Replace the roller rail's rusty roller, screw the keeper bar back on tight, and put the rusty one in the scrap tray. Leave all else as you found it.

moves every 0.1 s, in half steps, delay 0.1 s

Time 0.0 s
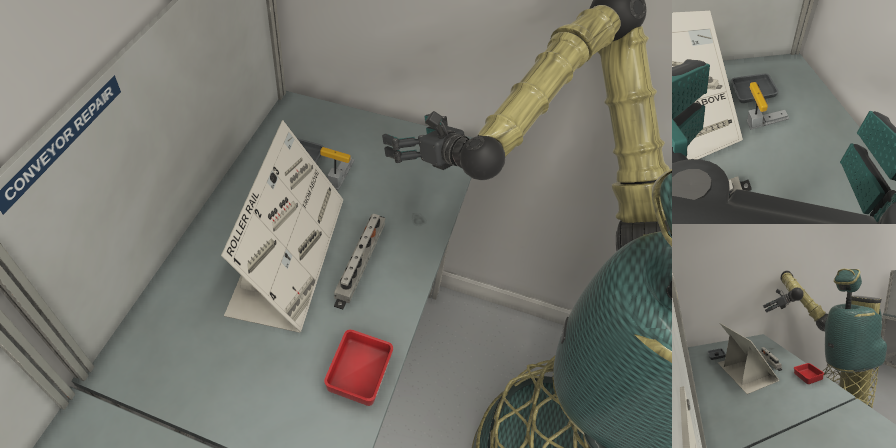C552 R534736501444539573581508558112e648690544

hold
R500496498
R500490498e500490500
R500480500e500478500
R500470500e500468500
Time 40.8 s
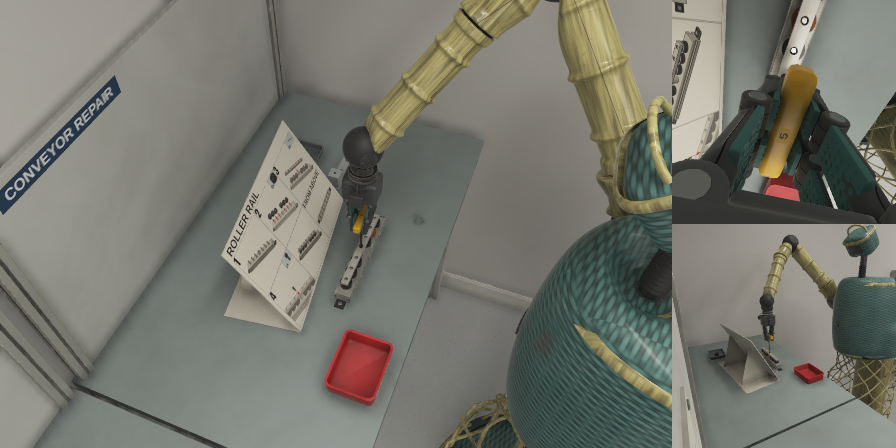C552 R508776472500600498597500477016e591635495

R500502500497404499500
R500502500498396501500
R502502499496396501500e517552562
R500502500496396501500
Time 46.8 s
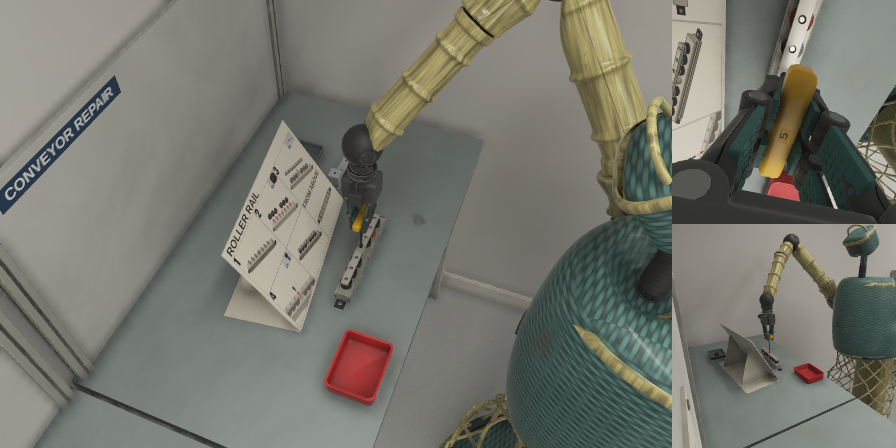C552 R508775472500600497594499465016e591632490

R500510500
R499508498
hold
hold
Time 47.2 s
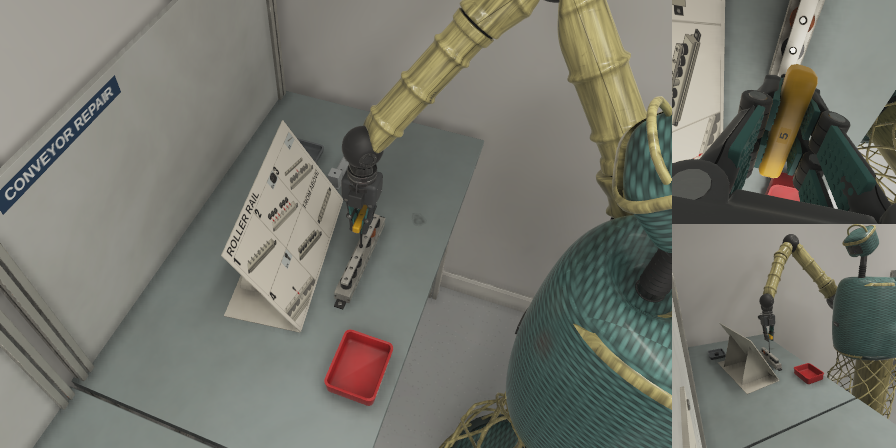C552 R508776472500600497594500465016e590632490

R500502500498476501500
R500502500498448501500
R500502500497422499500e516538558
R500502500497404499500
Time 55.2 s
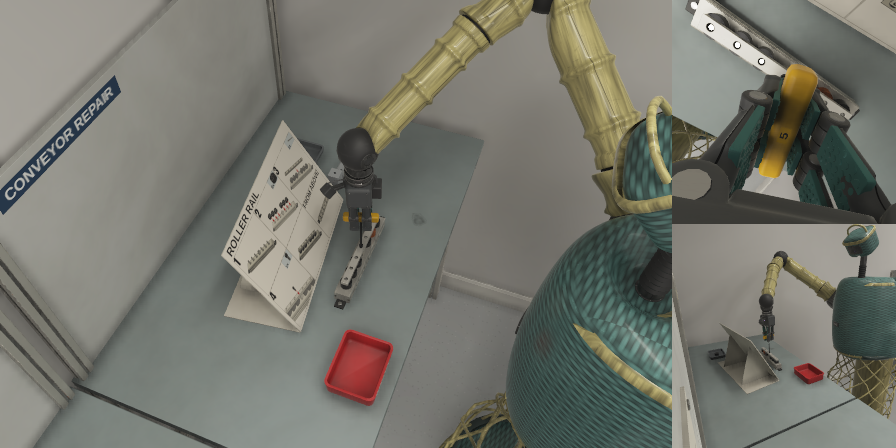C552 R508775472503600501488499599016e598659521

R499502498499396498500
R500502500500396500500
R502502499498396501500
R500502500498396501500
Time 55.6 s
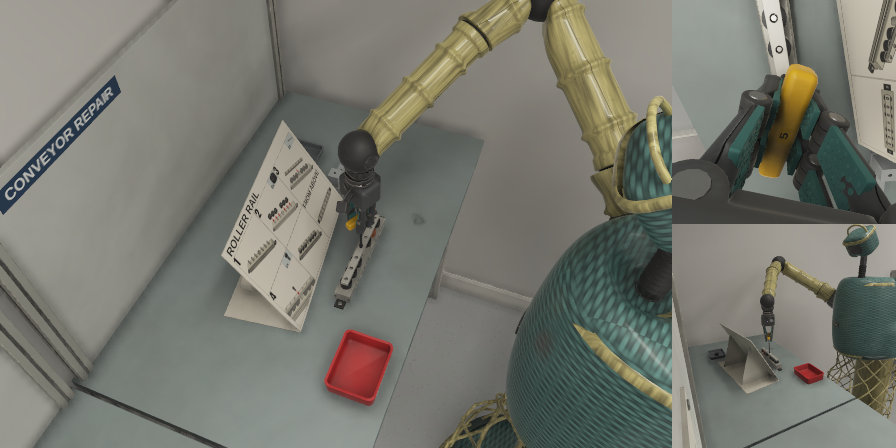C552 R508775472501600503420499560016e600667527

R500502500497396499500
R500502500499396498500
R499502498500396500500
R502502499500398500500
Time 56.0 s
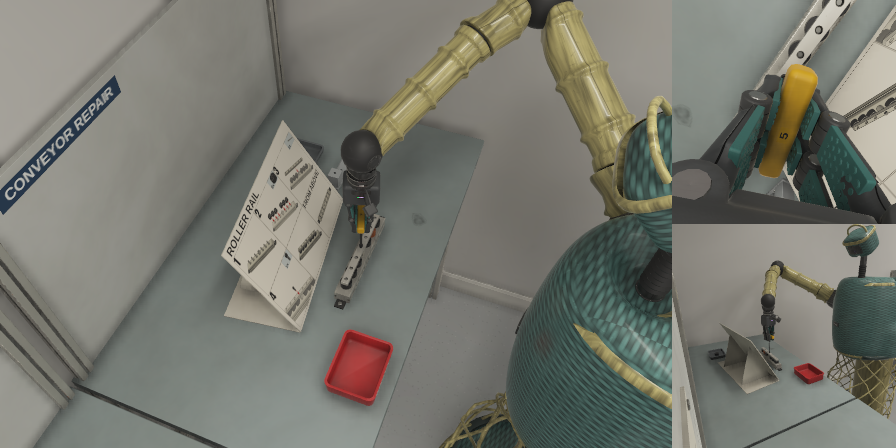C552 R508775472499600503401500485016e602674531

R500502500498400501500
R500504500498400501500
R499504498500400500500
R499504498500400500500
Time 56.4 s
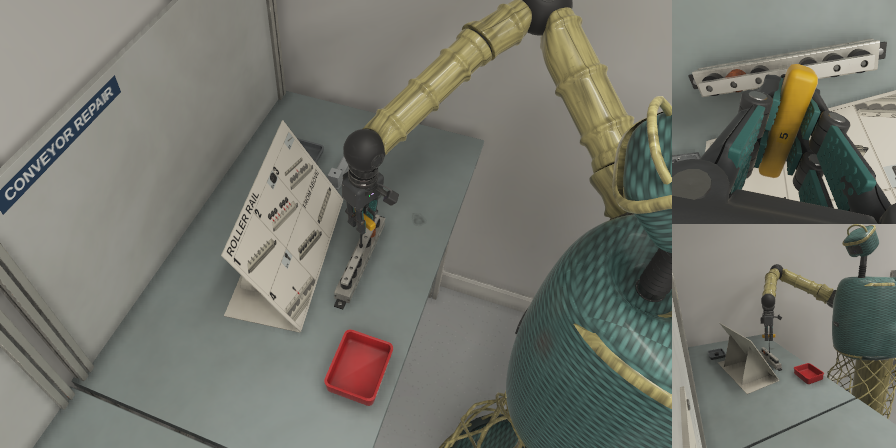C552 R508775472497600502440500420016e604681535

R500504500500402500500
R502504499498410501500
R502502499498420501500
R499496498500452500500
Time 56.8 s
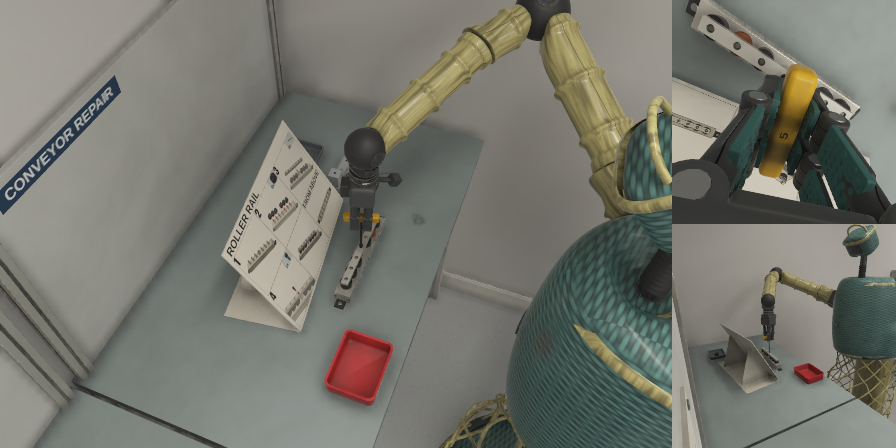C552 R508775472497600500507500400016e605686538

R499488498500490500500
R499486498500522500500
R501490497500546500500
R501498497500568500500
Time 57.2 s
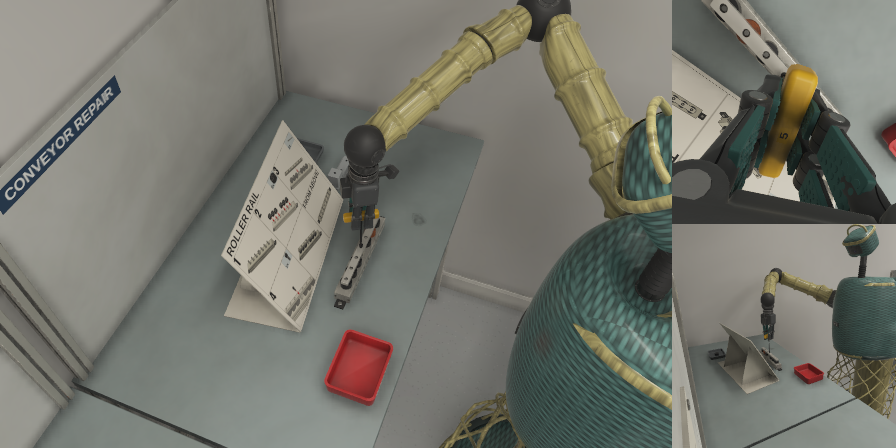C552 R508774472497600499513500401016e605685537

R499500498500586500500
R497498499502596499500
R500498500502600499500
R500498500500602500500
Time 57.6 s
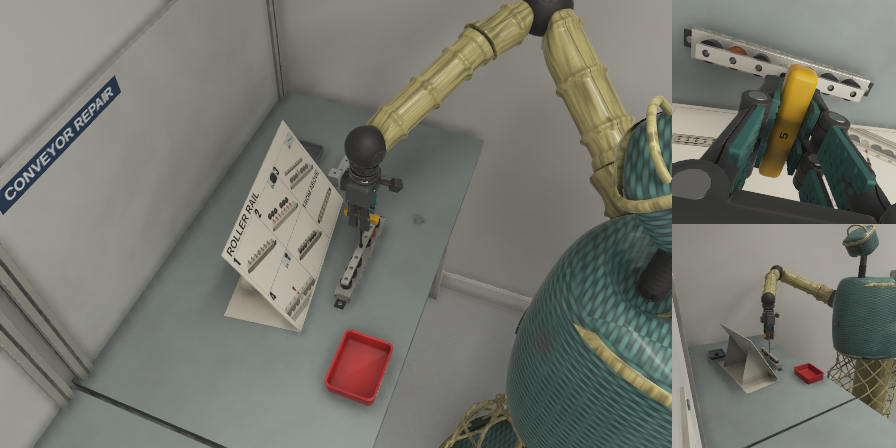C552 R508773472497600502444500417016e604677534

R500500500500602500500
R500500500500600500500
R499498498500602500500
R499498498500602500500e491474482
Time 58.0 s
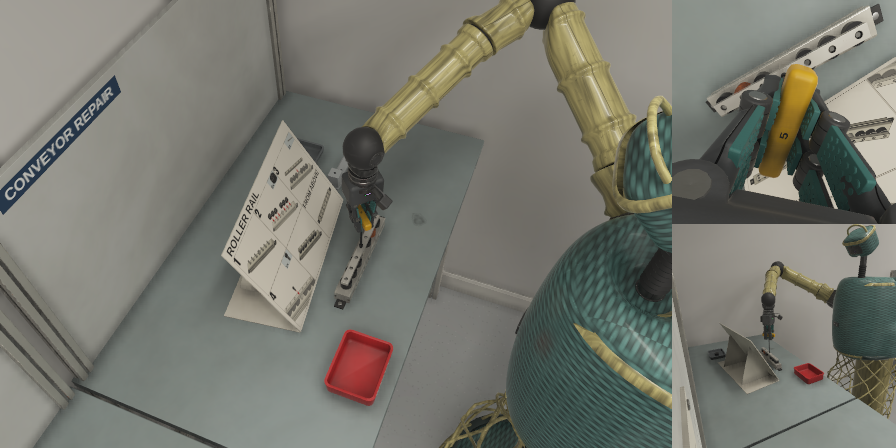C552 R508774472499600503402500480016e602671530

R500498500502602499500
R501500502500602500500
R498498501500602500500
R499498498500602500500
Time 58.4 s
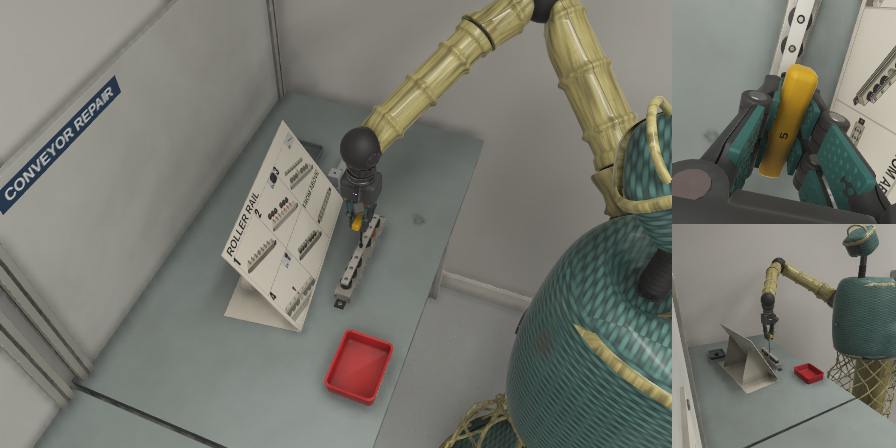C552 R508774472501600503417500556016e600664525

R499498498500602500500
R500500500500602500500
R500498500502602499500
R502498499501602497500
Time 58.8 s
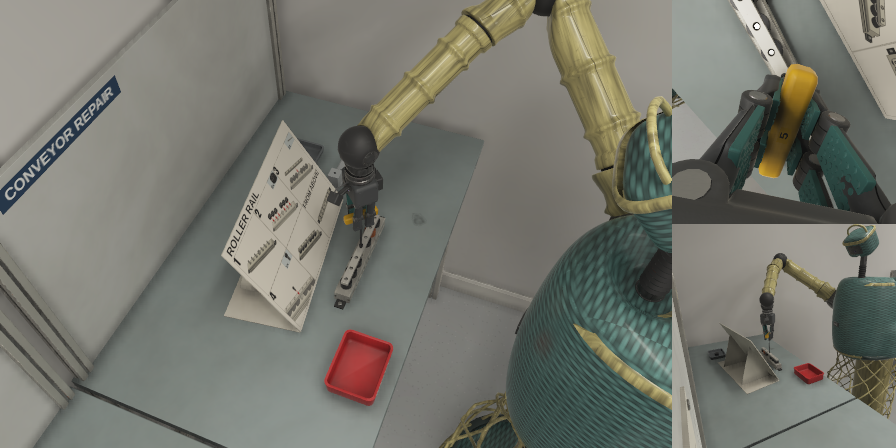C552 R508774472503600501481500598016e599656519

R499498498500600500500
R500500500500600500500
R502500499500602500500e490452452
R500498500502602499500
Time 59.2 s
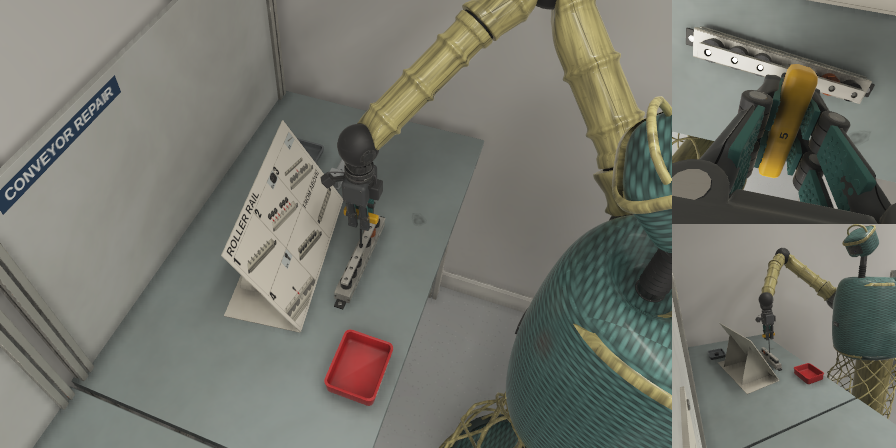C552 R508774472503600498555500583016e597647510

R499498498502602499500
R499498498500602500500
R502498499500602500500
R502498499502596499500
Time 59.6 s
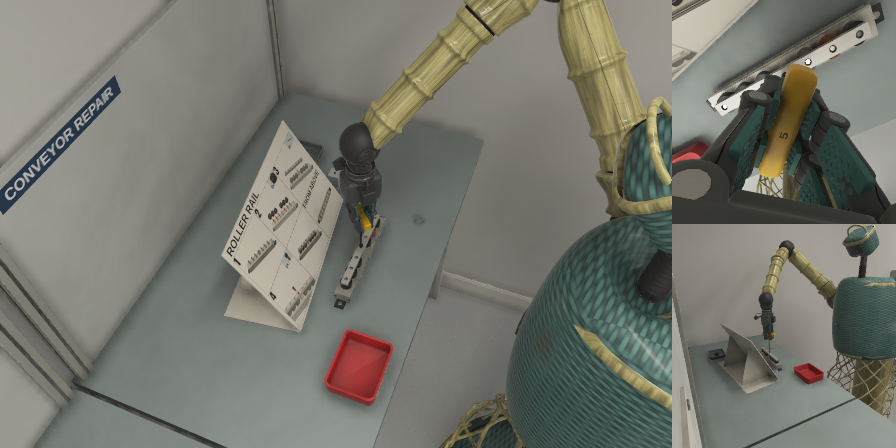C552 R508774472501600497598500519016e594636498

R499498498502586499500
R497500499500560500500
R499502503500526500500
R501504502
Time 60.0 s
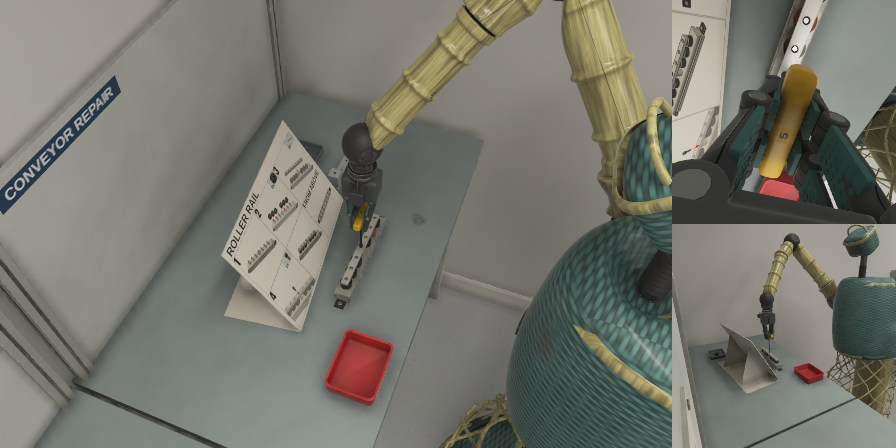C552 R508774471499600497594500465016e591631488

R500504500500500500500
R501506497
R501508497
R500508500
